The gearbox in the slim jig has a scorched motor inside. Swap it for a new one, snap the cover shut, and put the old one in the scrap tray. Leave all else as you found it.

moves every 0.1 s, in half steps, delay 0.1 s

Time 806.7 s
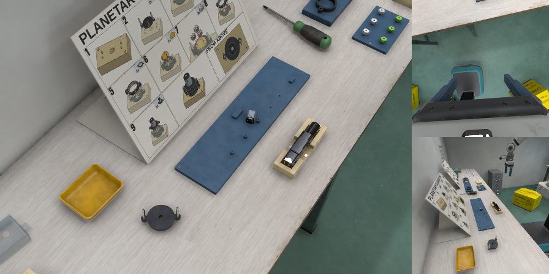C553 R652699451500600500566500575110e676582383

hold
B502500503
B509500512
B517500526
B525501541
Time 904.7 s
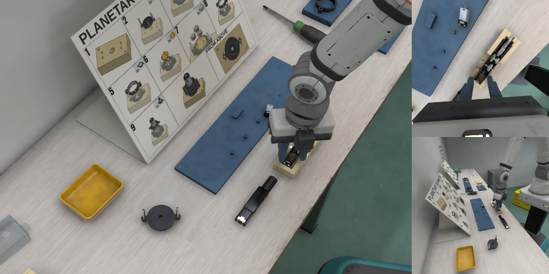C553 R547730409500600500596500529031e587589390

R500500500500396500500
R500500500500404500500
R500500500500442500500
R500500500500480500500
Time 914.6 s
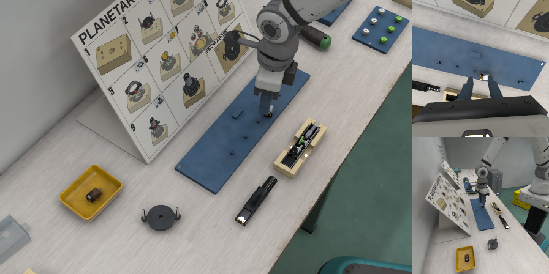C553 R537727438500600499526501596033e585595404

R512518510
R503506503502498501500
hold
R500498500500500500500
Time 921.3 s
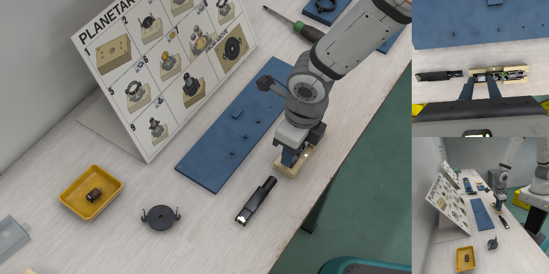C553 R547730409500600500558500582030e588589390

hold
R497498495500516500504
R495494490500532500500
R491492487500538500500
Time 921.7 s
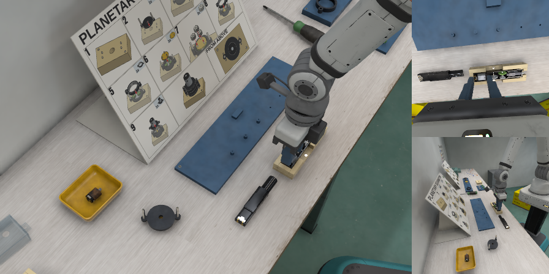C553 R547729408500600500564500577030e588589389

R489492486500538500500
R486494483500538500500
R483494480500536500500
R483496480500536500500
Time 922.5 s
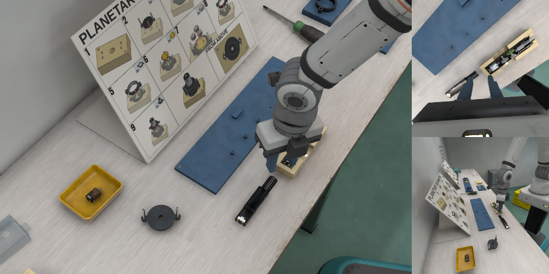C553 R540727400501600500596499529034e586589384

R480502475499536502500
R480504475499536502500
R481504474498538499500
R482506476498538499500
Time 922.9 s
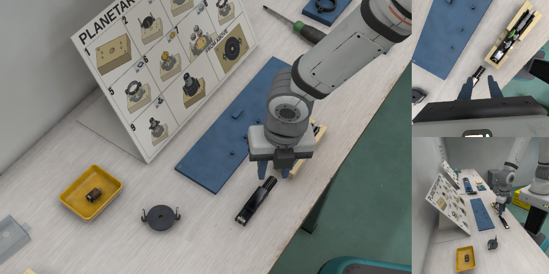C553 R536727395500600500600500501034e584590382

R481510478500536500500
R485512481500536500500
R487512482500538500500
R490514485500538500500
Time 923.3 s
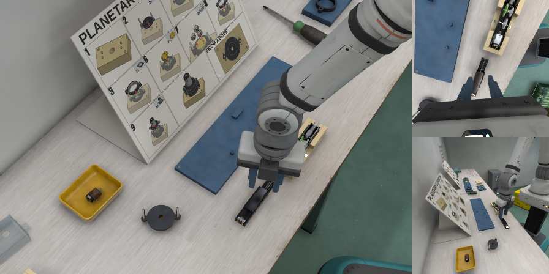C553 R532730390501600500596499473034e580592380

R491514489500536500500
R492512493500536500500
R495512494500534500500
R499508496499522502500
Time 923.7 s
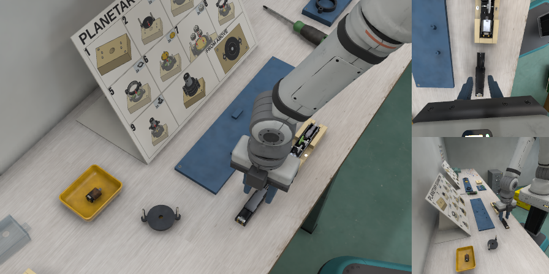C553 R530732388501600500585499447034e577594379

hold
hold
hold
R507488512500500500495
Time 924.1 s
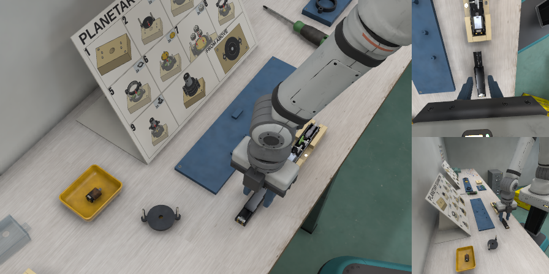C553 R530733388500600499581500441034e577594379

R516476523
R527474535500498500500
R535480545501498498495
R542484556501498498495
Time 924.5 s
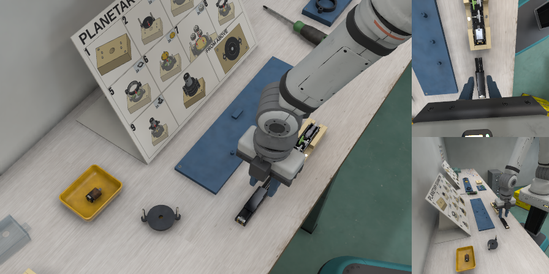C553 R534729394500600499581500442026e583590382

R544488563
R549492566
R549496568
R549500566
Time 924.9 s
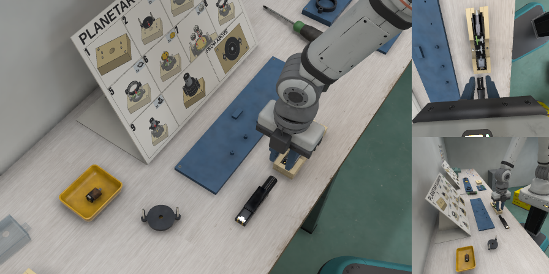C553 R544727408500600499582499442024e590588389

R549502562
R544504557500498500500
R539508551
R531514542
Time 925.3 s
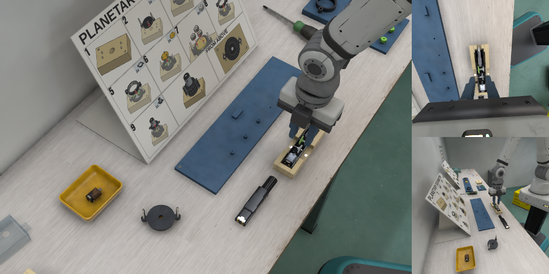C553 R554727419500600499582499443024e593587395

R522514531
R511508518
R504502507
hold
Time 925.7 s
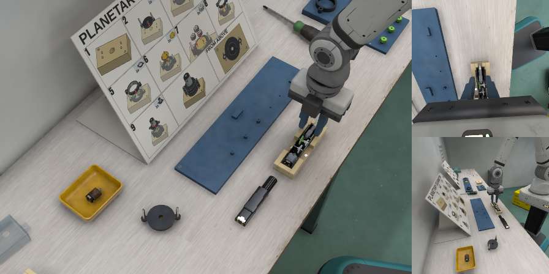C553 R559730427500600499582499443024e594589400

hold
R502508499500500500495
R504516499
R502514501
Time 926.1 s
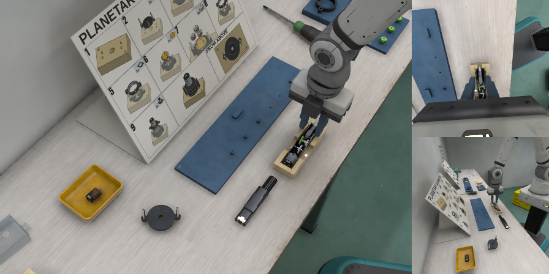C553 R559731427500600499582499443023e593590401

R500510500500500500505
R500504500502500501507
hold
R500500500
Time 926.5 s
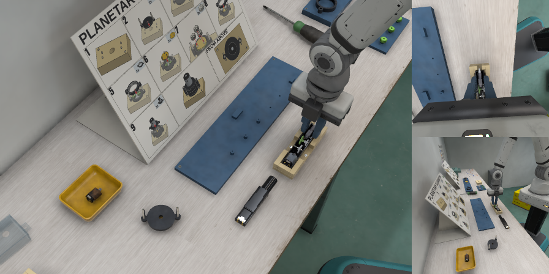C553 R559733427500600500582500443016e592590401

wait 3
R500500500500500500497
hold
hold
R500500500500500500497
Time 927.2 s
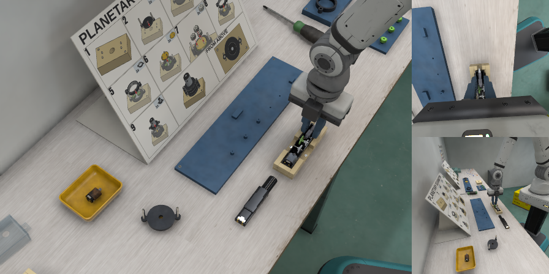C553 R559733427500600500582500443013e592590401

hold
R500500500500500500497
hold
hold
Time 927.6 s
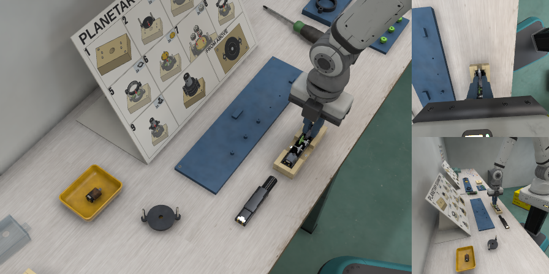C553 R559733427500600500582500443007e592590401

hold
hold
R500496500
R500494500
R500490500
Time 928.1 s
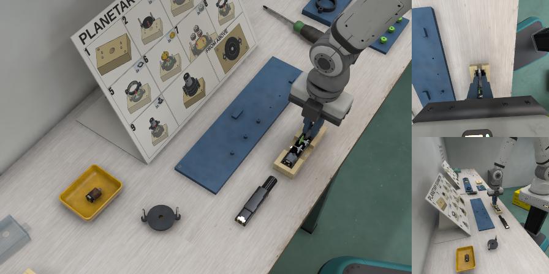C553 R559732427500600500582500443007e593590401

R498488499
R495488503
R490490507
R484494512
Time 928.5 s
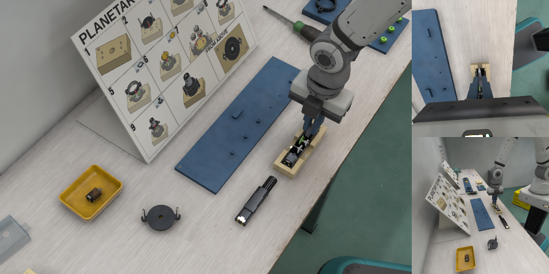C553 R559730427500600500582500443007e594589400

R482498511
R490500507
hold
R500500500
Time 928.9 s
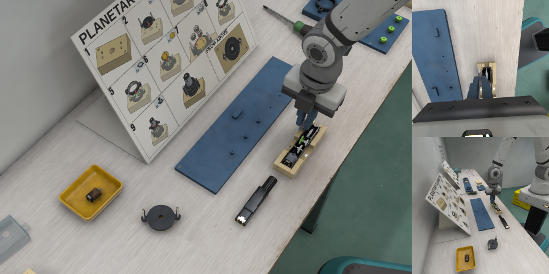C553 R556729429500600500582500443007e593590401

hold
R500502500
R500506500
R502512499
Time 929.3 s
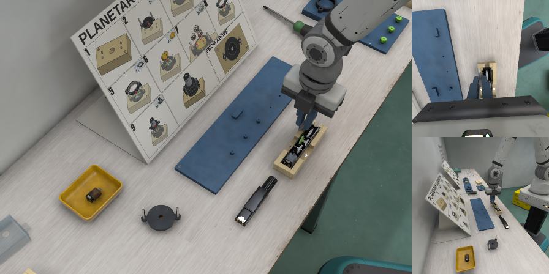C553 R556730429500600500582500443007e593590401

R501512498
R500508500
R500504500
hold
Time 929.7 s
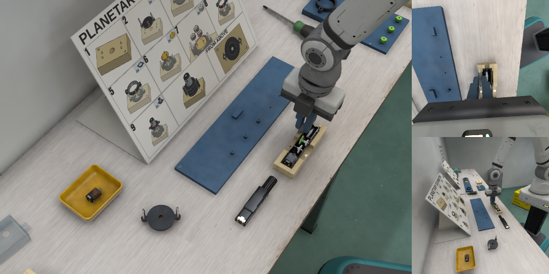C553 R556732429500600500582500443007e591591402

hold
R500500500500500500505
hold
hold
hold
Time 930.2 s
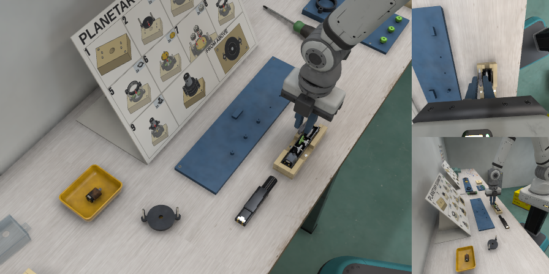C553 R556732429500600500582500443012e591591402

hold
hold
R501500502500500500511
R503500505
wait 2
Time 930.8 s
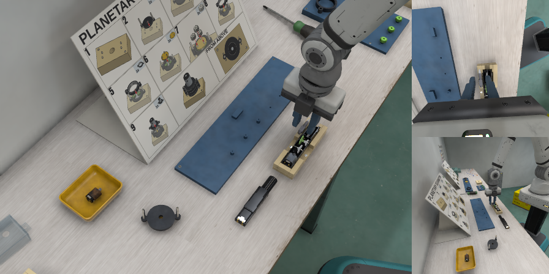C553 R556732429500600500582500443023e591591402

R501504498
R501508498
R500508500
R500504500
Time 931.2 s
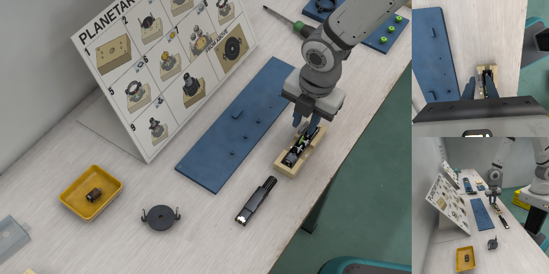C553 R556733429500600500582500443023e590592403

hold
hold
R500502500
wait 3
R502502501
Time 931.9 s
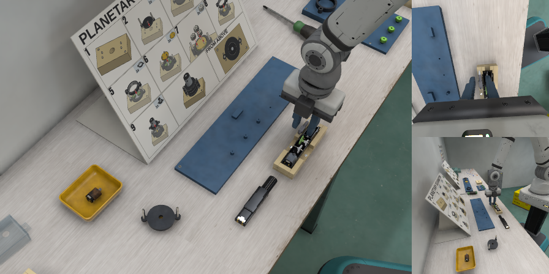C553 R556734429500600500582500443023e590592403

R501502502
R503502503
R503502503
hold
hold
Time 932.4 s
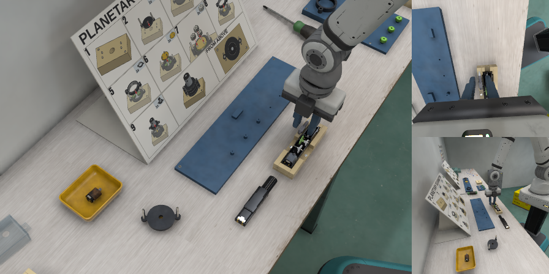C553 R556734430500600500582500443023e590592403

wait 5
R501502502
hold
hold
R502500501
R502494501
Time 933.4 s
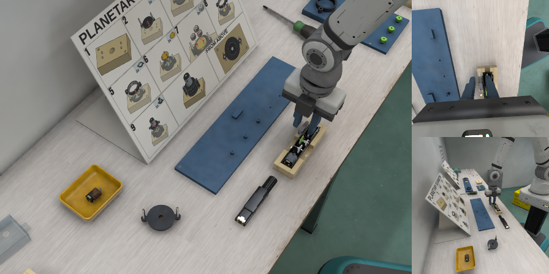C553 R557734430500600500582500443023e590592403

R499490502
R500492500
hold
hold
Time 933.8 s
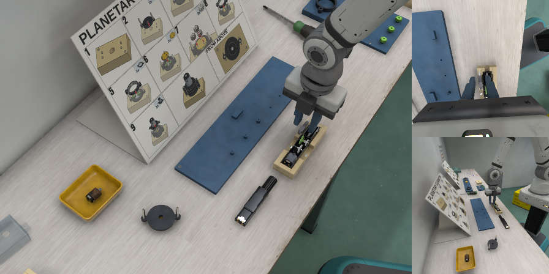C553 R557732430500600500582500443023e591591403

hold
R497500495500500500497
R492500491500500500496
R494498492500498500509
R499498498500498500497
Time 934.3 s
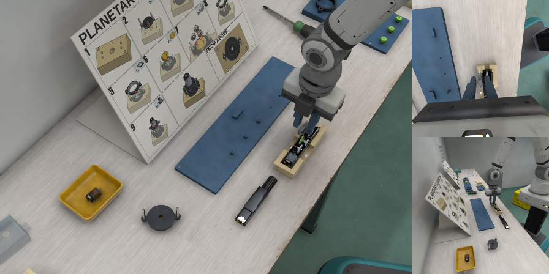C553 R556732429500600500583500444019e591591402

hold
hold
R500500500498500499497
hold
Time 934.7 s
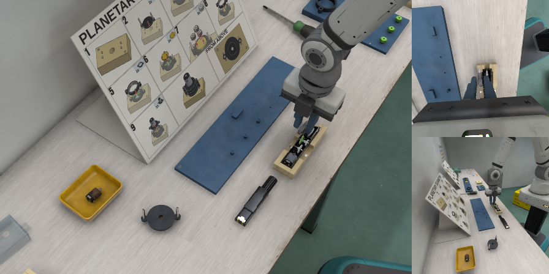C553 R556732429500600500583500444013e591591402

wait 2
R500500500
R500500500500500500497
R500500500502500501509
R500500500502500501497
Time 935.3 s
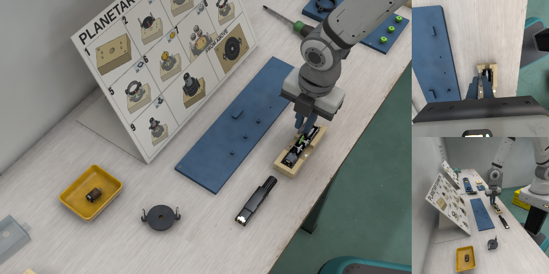C553 R556732429500600499583499444010e591591402

hold
R500500500500500500497
R500500500500500500497
hold
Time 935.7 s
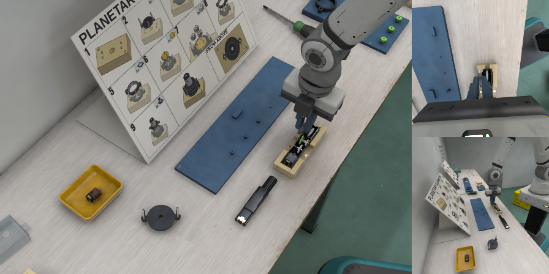C553 R556732429500600500583500444008e591591402

hold
hold
hold
R500496500
R502492501
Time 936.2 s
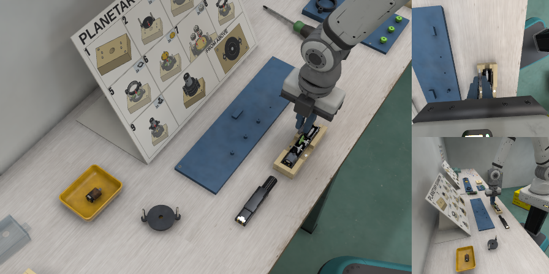C553 R556732429500600500583500444007e591591402

R507490496
R515494492
R517498492
R516502494
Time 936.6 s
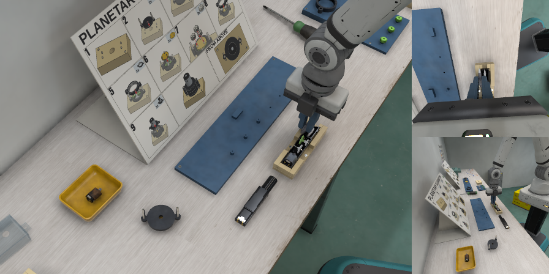C553 R558731428500600500583500444007e593590401

R512504495
hold
hold
hold
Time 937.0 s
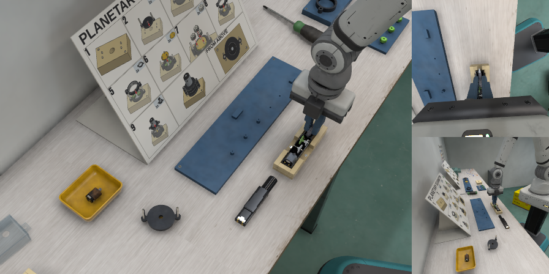C553 R560731427500600500583500444007e593589401

R500502500
R500504500
R500506500
R500506500
R500504500
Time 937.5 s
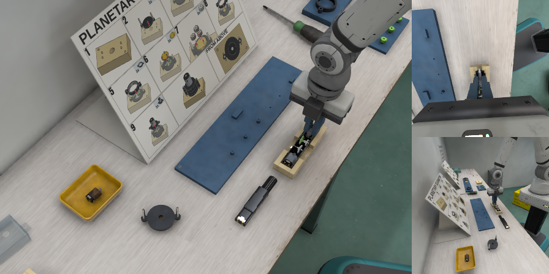C553 R560732427500600500583500444007e593590401

R500504500500500500509
hold
hold
hold
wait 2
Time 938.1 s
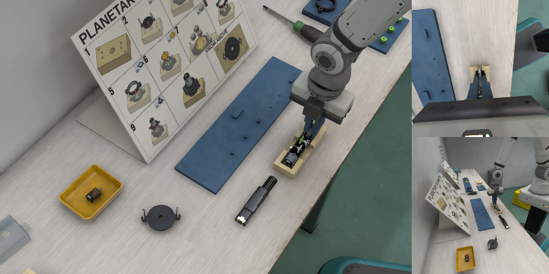C553 R560732427500600500583500444012e593590401

hold
hold
hold
hold
R500492500500502500508
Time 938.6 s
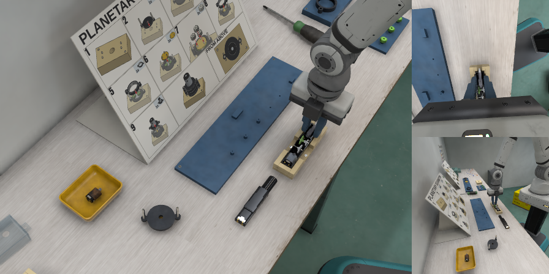C553 R560733427500600500583500444016e592590401

R500484500500502500518
R500482500
R500484500
R500488500
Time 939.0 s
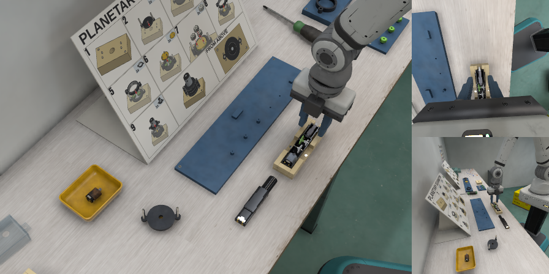C553 R560729427500600500582500443034e595588399

hold
hold
hold
R500508500500500500497
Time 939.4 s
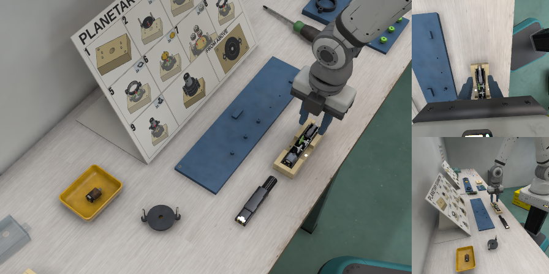C553 R560729427500600500582500443034e595588399

R500516500500500500496
R498518501500500500509
R498514501500500500497
R500508500
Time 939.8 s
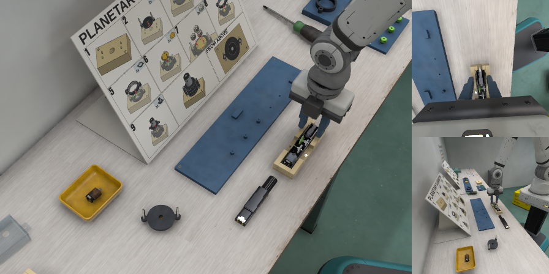C553 R559732427500600500582500443032e593590401

hold
R500500500500498500497
hold
R500500500500500500497
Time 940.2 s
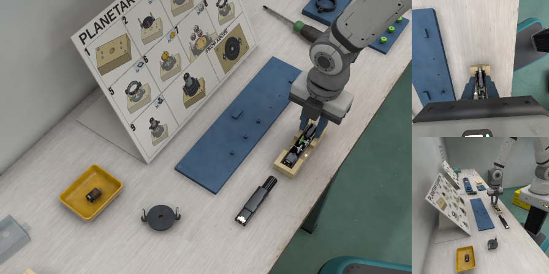C553 R559732427500600500583499444024e592590401

hold
R500500500500500500497
hold
hold
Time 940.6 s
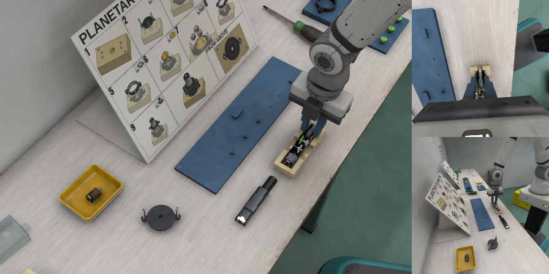C553 R559733427500600500583499444018e592590401

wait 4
R500498500500500500497
R500498500500500500509
hold
R500500500500500500497
hold
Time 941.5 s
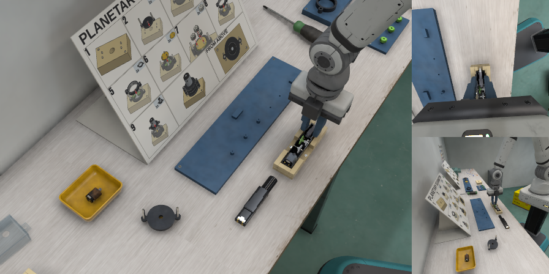C553 R559732427500600500583499444017e592590401

hold
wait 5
R500500500500500500503
hold
hold
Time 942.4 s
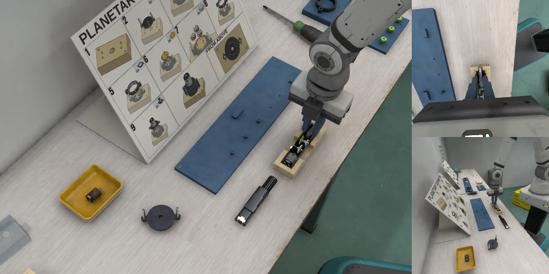C553 R559732427500600500583499444012e592590401

R500500500500500500497
hold
hold
hold
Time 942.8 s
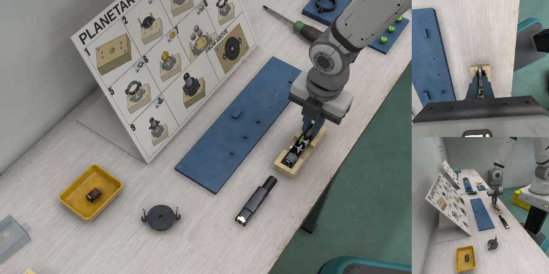C553 R559732427500600500583499444010e592590401

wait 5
R502496501500500500514
R502492501500500500524
R500484500
R499476498
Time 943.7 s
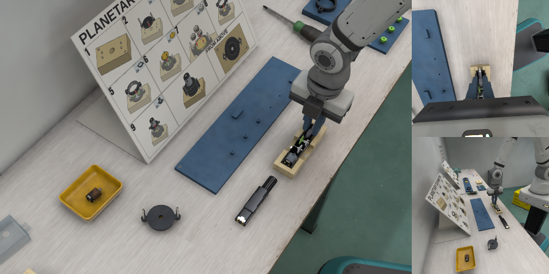C553 R559731427500600500583499444019e594589400

R491472489
R482472476500502500500
R470478460
R463484450
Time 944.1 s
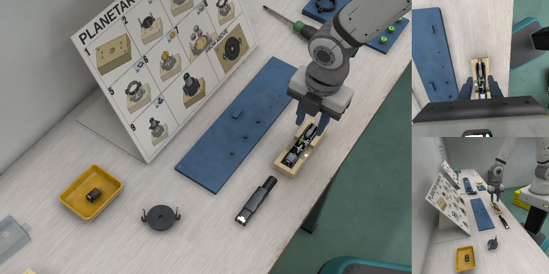C553 R557725424500600500582500443034e596587397

R455488439
R451492434
R447498431
R446502428498502501500
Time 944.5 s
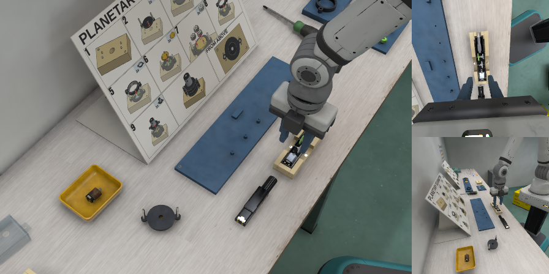C553 R545723408501600500582499443034e592586387

R448508429
R449514431
R455524439
R463530450500502500500
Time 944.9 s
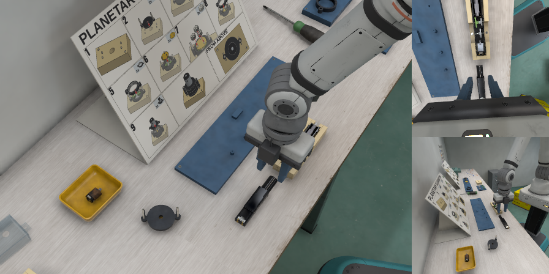C553 R534726393501600500582499442034e584590381

R475536466
R485536479
R492524491
hold
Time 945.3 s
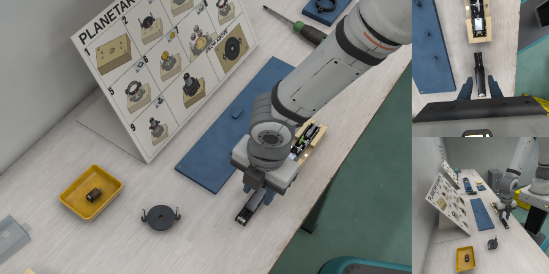C553 R530733388501600500581499442034e577593379

hold
hold
hold
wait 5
R500506500
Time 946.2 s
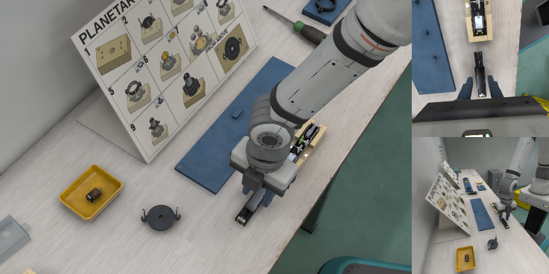C553 R530733388500600500581499442034e576594379

R500514500
R500516500
R502514499
R502508499
